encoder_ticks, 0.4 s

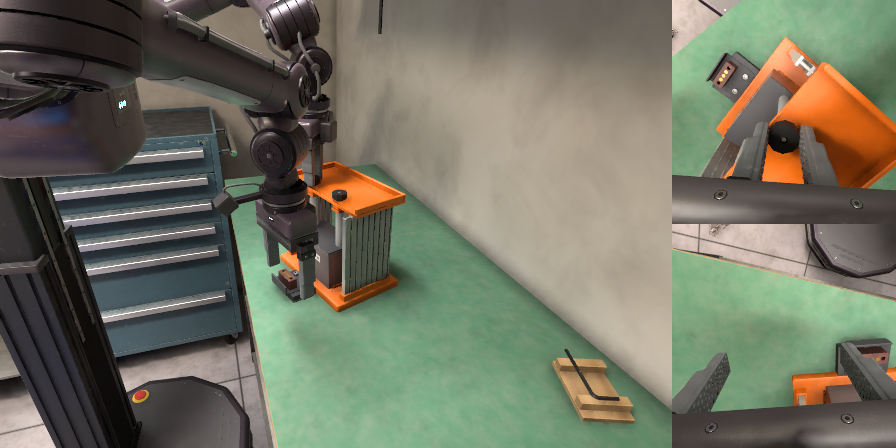R joints 112 56 -124 123 -71 2 129, 391 -234 953, 0 0 -100, -43 90 0, 100. L joints 114 7 -111 93 -71 23 144, 458 -20 1034, 0 0 -100, 51 86 0, 27. Torso joints 772. Base. Camera 373 -787 1329, 15 87 -46, 99 -17 0
3324,2680,641,3447,1244,2069,3514,100,3349,2127,787,3102,1238,2312,3691,27,772,0,0,2048

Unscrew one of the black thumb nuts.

3324,2679,641,3446,1244,2069,3514,100,3344,2128,792,3099,1232,2308,3719,42,772,0,0,2048
